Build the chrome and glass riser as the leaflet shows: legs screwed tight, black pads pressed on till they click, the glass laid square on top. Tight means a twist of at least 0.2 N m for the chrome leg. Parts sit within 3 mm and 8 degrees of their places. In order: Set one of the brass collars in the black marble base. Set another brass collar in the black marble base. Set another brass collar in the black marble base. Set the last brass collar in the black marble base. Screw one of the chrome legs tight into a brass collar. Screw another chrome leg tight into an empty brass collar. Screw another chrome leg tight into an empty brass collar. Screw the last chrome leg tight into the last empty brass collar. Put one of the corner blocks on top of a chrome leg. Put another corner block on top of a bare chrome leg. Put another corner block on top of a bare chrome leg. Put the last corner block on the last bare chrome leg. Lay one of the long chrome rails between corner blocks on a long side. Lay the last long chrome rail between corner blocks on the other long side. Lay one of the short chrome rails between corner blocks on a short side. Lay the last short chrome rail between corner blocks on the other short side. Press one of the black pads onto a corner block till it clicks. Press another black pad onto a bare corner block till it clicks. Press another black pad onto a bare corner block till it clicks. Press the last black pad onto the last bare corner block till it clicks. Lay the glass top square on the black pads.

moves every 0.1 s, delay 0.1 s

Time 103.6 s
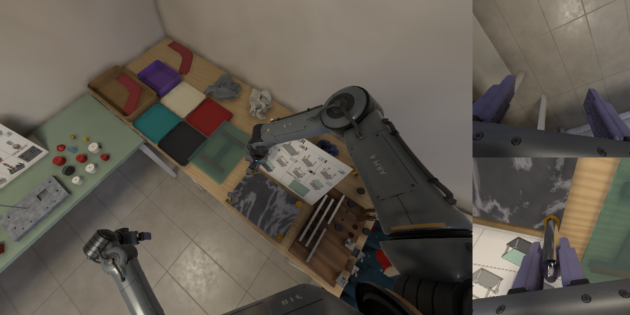C568 R526711327499600499403499525024e565581308 L397709239500600501405500469094e461651177 E483568

hold
R501500500500523500500
R501500500500546500500
R500500500500553500500e517518497
R500500500500554500500e519521495
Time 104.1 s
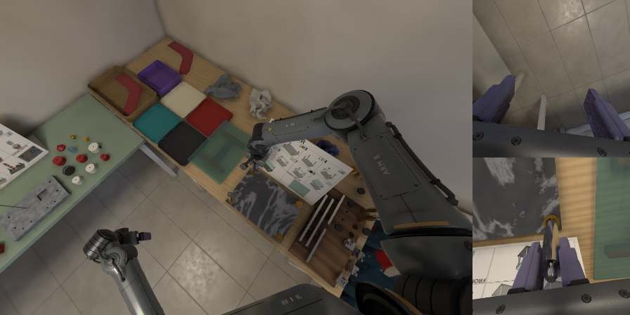C568 R526711327499600500423499564024e568584308 L397709239500600501405500469094e461651177 E483568

R501500500500554500500
R501500500500554500500
R501500500500554500500
R500500500500555500500
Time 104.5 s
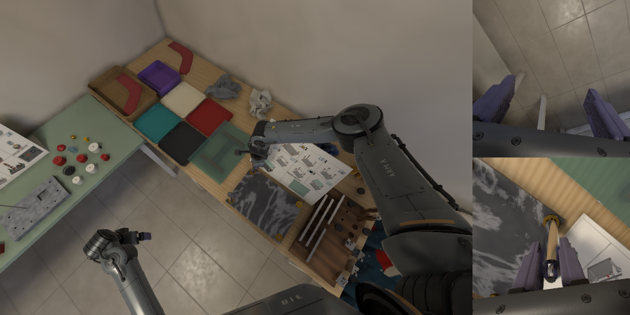C568 R526711327499600501505499600024e577594305 L397709239500600501405500469094e461651177 E483568

R501500499500554500500
R501500499500554500500
R501500500500554500500
R500500500500554500500
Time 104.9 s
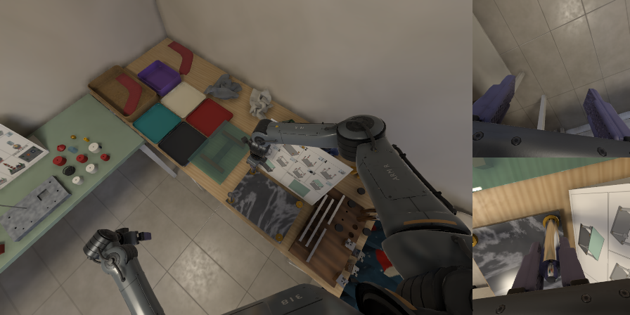C568 R526711327500600501577499564024e581600302 L397709239500600501405500469094e461651177 E483568

R500500499500554500500
R500500499500555500500
R500500499500555500500
R501500499500554500500
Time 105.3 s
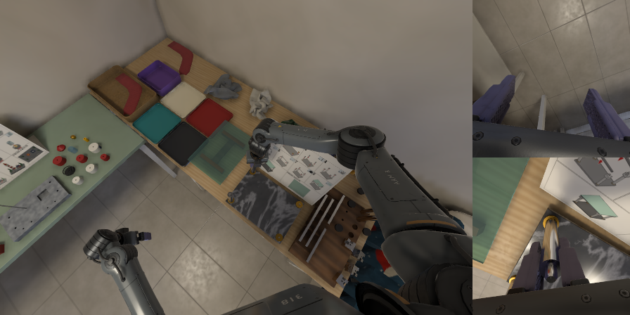C568 R526711327501600501599499486024e583606299 L397709239500600501405500469094e461651177 E483568

R501500499500554500500
R501500499500554500500e501507496
R500500499500554500500
R500500500500554500500
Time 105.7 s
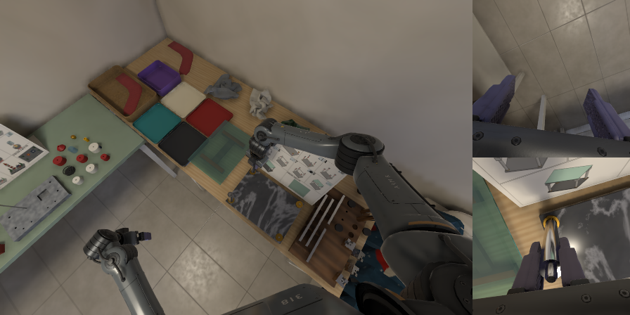C568 R526711327501600500565499424024e584610297 L396709239500600501405500469094e461651177 E483568

R500500500500554500500
R500500500500554500500
R500500500500554500500
R501500500500554500500e500509494
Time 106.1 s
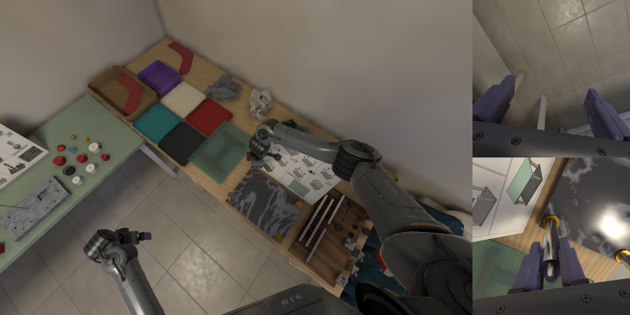C568 R526711327501600499488499401024e584615293 L397709239500600501405500469094e461651177 E483568

R500500500500554500500
R500501499500555500500
R500501499500554500500
R500501500500552500500
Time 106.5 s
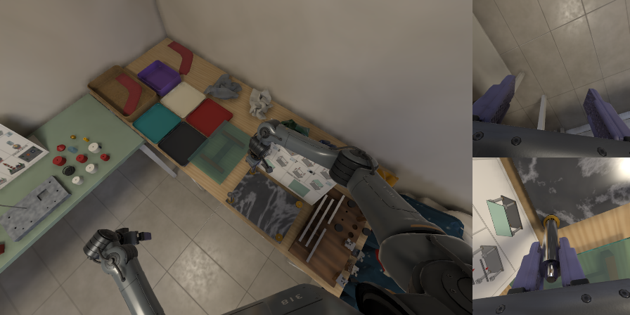C568 R526711327500600499413499450024e584621289 L397709239500600501405500469094e461651177 E483568

R500500500500542500500
R501500500500531500500
R501500500500526500500
R501500500500524500500
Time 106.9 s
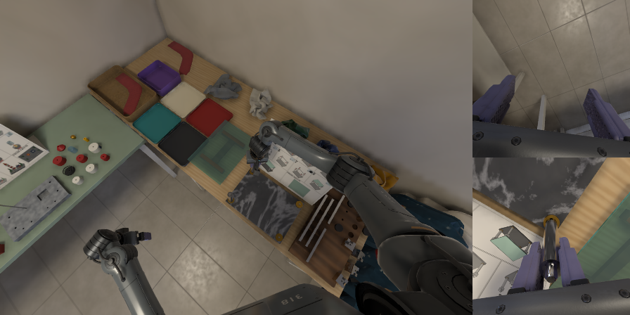C568 R526711327499600499400499496024e584623287 L397709239500600501405500469094e461651177 E483568

R501500500500519500500
R500500500500495500500
R500500500500489500500
hold
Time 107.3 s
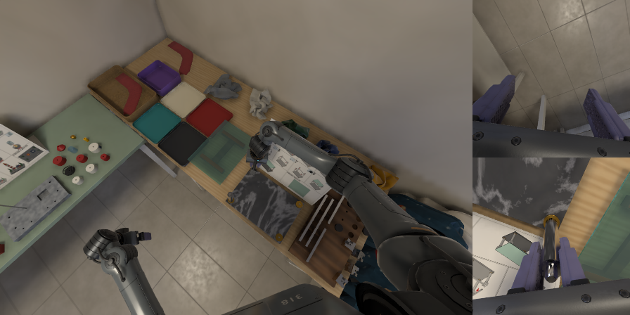C568 R526711328499600499400499506024e583624286 L397709239500600501405500469094e461651177 E483568

hold
hold
R501500499500499500516
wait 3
R500500500
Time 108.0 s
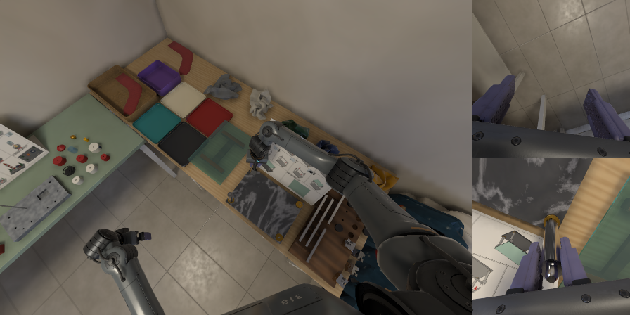C568 R526711327499600499400499505034e584624286 L397709239500600501405500469094e461651177 E483568

hold
hold
hold
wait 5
R500498501500490500500
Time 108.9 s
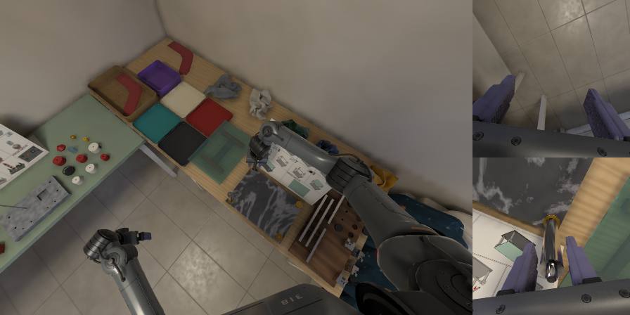C568 R526711327499600499400499505040e584624286 L397709239500600501405500469094e461651177 E483568

R500496500500478500500
R500494500500466500500
R501492500500456500500
R501491501500449500500
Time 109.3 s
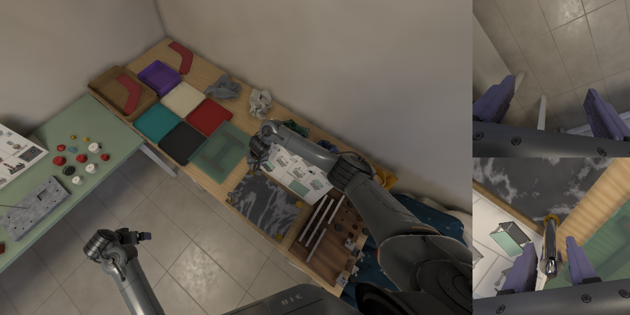C568 R526709327499600499406499466040e585621288 L397709239500600501405500469094e461651177 E483568

R500490501500446500500
R499490501500445500500
R499490500500445500500
R499490500500446500500
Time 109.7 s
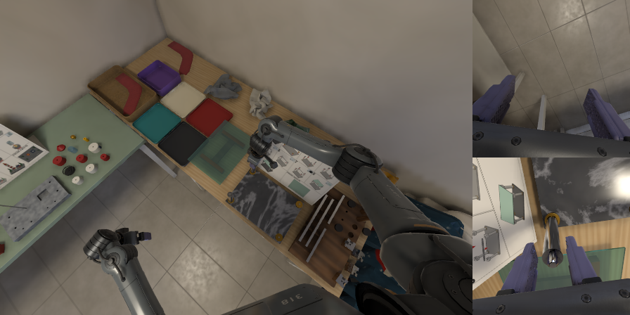C568 R526705328500600499452499412040e586617292 L397709239500600501405500469094e461651177 E483568

R500490500500446499500
R500491500500445499500e500483511
R499491500499445500500
R500490500499445500500
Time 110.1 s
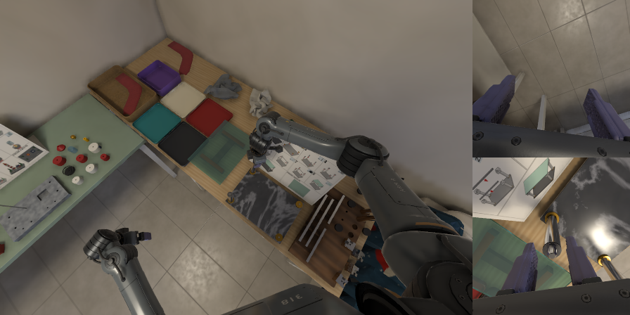C568 R525701327501600500532499405040e587610296 L397709239500600501405500469094e461651177 E483568

R501490499500445500500
R501491499500445500500
R501491500500446500500
R500490500500446500500
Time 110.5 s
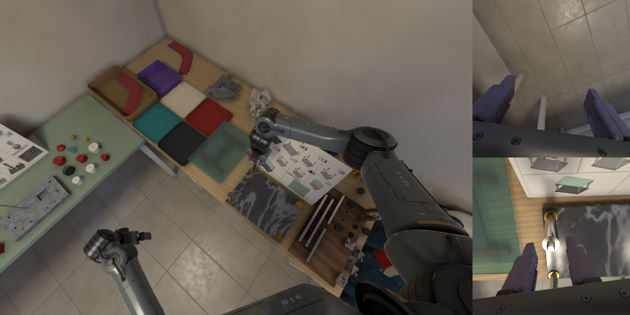C568 R526697327502600500595499470040e588603300 L397709239500600501405500469094e461651177 E483568

R500490500500446500500
R500490501500448500500
R500492501499452500500
R500494501499463500500
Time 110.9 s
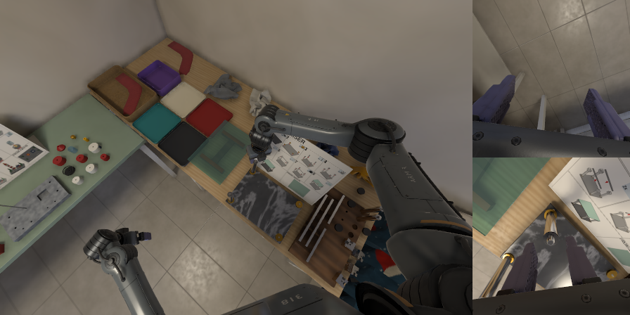C568 R526693327501600502592499540040e588598302 L397709239500600501405500469094e461651177 E483568

R499496500500476500500
R500498500500488500500
hold
R500500500
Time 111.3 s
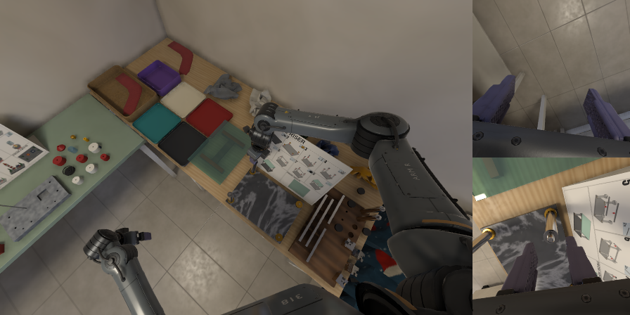C568 R526691327501600501569499573040e588595303 L397709239500600501405500469094e461651177 E483568

hold
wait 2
B499499496
B498495484
B496490467
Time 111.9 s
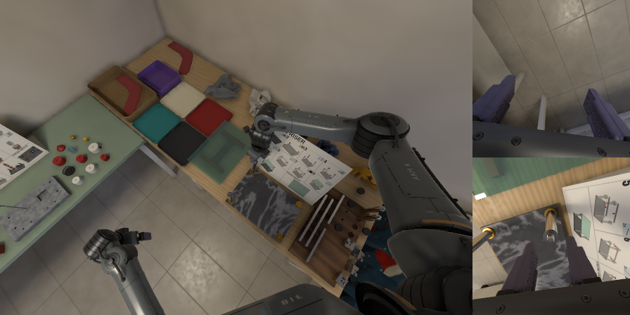C568 R525691327500600501569499573040e590595302 L396709239500600501405500469094e461651177 E483568

R503500501 B493485452
B491481441
B490480435
B490480434
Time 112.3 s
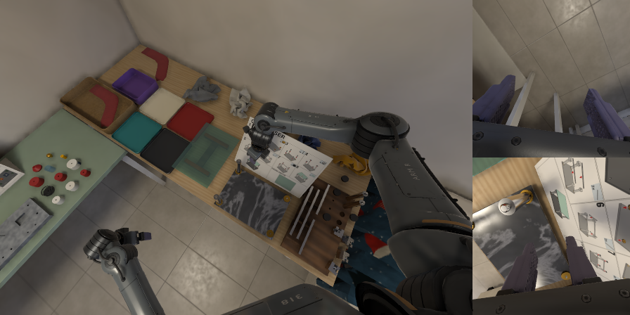C568 R526691328501600501569499572040e588595303 L397709239500600501405500469094e461651177 E483568

B490481439
B492484448
B494488461
B497493477
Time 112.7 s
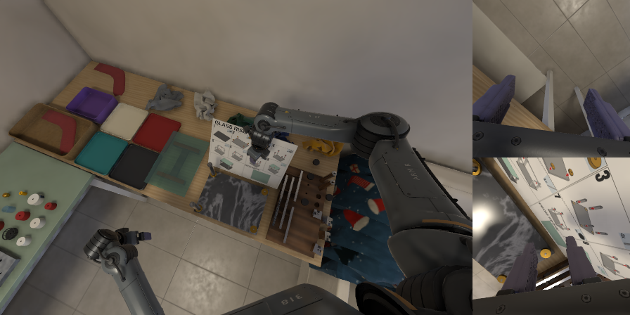C568 R526691328501600501569499572040e588595303 L397709239500600501405500469094e461651176 E483568

hold
hold
hold
hold
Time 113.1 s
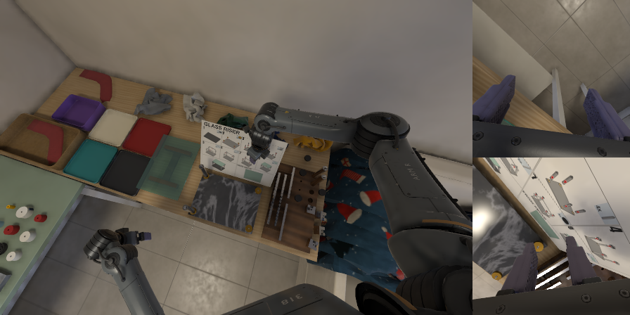C568 R526691327500600501569499572040e588595303 L396709239500600501405500469094e461651176 E483568

hold
hold
hold
R511500498500502500506
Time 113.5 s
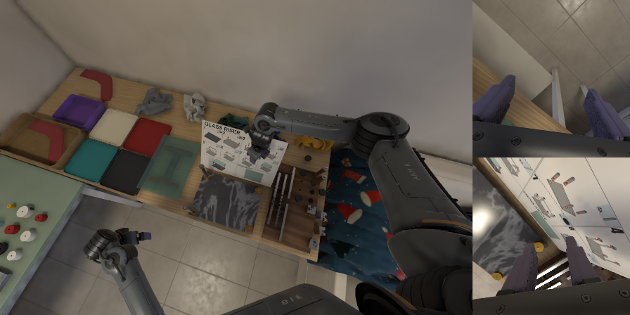C568 R526691327501600501569499572040e588595303 L397709239500600501405500469094e461651177 E483568

R523500495500505500500
R540501493500508500500
R553503491500510500500
R560504488500512500500
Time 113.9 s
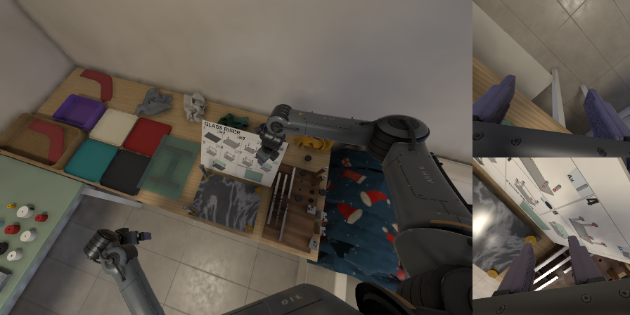C568 R539691325501600501575499566046e597595300 L396709239500600501405500469094e461651177 E483568

R559504486500512500500
R559503485500512500500
R560502485500512500500
R560502486500512500500
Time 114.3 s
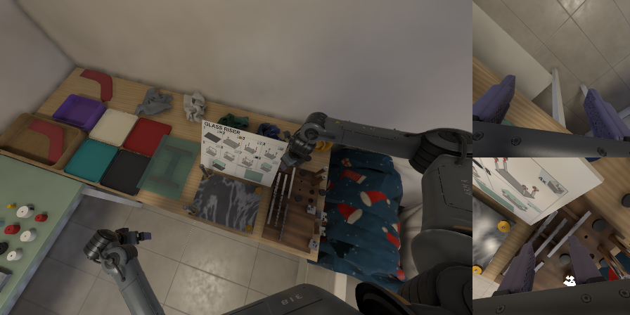C568 R568693318501600501587498549046e624590286 L397709239500600501405500469094e461651177 E483568

R559502487500512500500
R557502487500512501500
R556502487500512500500
R556504487500512500500
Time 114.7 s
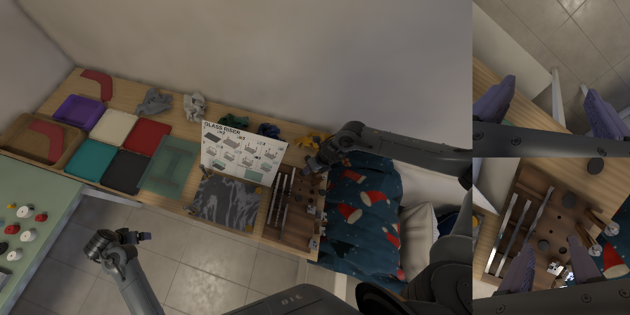C568 R594694313501600501595499532046e639583272 L397709239500600501405500469094e461651177 E483568

R550508489500511500500
R533515492
R514519496500502500500
R503513499
